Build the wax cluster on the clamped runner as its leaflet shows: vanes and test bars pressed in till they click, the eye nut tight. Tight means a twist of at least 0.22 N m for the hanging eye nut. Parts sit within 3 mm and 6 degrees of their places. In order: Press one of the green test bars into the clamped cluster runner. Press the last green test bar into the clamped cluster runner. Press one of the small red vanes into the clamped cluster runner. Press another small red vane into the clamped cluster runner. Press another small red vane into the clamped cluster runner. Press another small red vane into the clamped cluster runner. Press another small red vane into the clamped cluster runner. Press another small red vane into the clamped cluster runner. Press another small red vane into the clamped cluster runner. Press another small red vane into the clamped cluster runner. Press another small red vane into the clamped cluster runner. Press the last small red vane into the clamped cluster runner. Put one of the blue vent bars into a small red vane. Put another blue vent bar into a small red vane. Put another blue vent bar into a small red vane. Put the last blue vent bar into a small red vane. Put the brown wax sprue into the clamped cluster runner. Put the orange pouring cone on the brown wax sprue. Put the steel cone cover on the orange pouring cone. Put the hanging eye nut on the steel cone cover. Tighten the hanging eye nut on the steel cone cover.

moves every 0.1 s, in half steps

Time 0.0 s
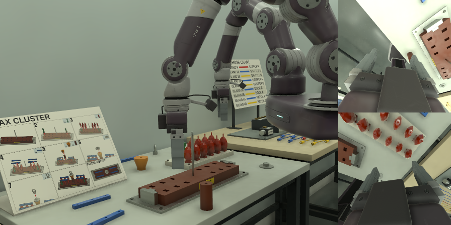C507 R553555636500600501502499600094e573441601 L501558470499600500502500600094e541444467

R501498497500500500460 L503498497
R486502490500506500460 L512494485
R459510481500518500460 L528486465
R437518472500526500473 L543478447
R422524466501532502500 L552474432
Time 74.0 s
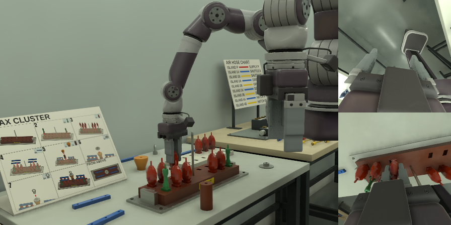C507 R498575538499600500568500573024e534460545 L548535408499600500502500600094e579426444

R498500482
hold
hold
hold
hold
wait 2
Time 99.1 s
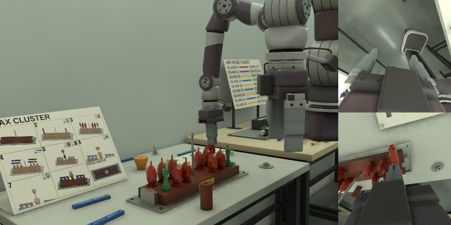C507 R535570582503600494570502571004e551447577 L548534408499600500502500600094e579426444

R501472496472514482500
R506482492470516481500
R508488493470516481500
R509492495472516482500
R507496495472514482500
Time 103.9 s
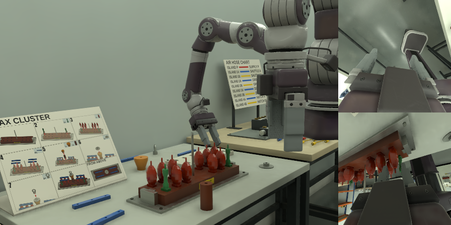C507 R537572581530578445587501549037e540464598 L548534408499600500502500600094e579426444

R496496518500492511500
R491494533497484522500
R489500540497480527500
R489506542499478528500
R488508545501476527500
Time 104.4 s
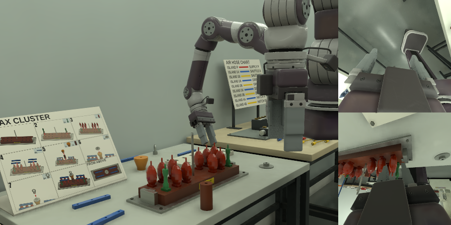C507 R534572591521583449576519562037e543463602 L548534408499600500502500600094e579426444

R488508545501474527500
R488510545502474525500
R488512545504476524500
R486512545504476524500
R488512545506474521500
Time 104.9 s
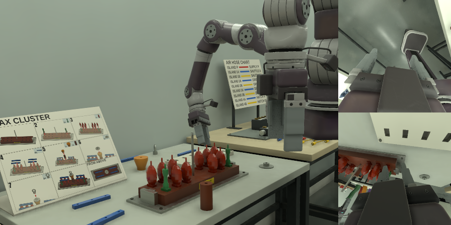C507 R530576604513588455552532579037e546465606 L548534408499600500502500600094e579426444

R488512545507474521500
R488512545507472521500
R488510545507472519500
R488510545509472518500
R488512545509472518500
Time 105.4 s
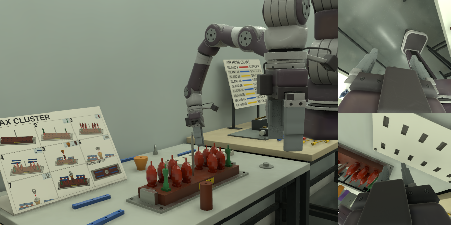C507 R526579617508593464522534591037e547468610 L548534408499600500502500600094e579426444

R491512546508472516500
R491512546510472516500
R488512545510472516500
R488512545511472513500
R488510545510470511500
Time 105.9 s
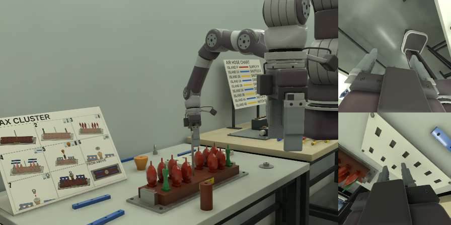C507 R523583630504596473492527596037e548473613 L548534408499600500502500600094e579426444

R490510544510470511500
R491510546510470511500
R490512544512470509500
R488510545512470509500
R488510545512470509500
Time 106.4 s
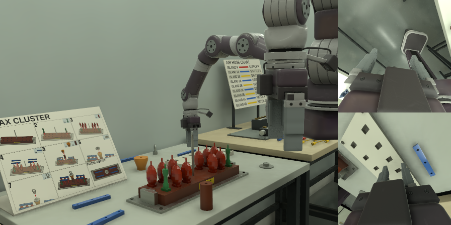C507 R520586642502599483462516591037e548478616 L548534408499600500502500600094e579426444

R491510546512470509500
R491510546513470506500
R491510546512470504500
R488510545512470504500
R488510545512468504500
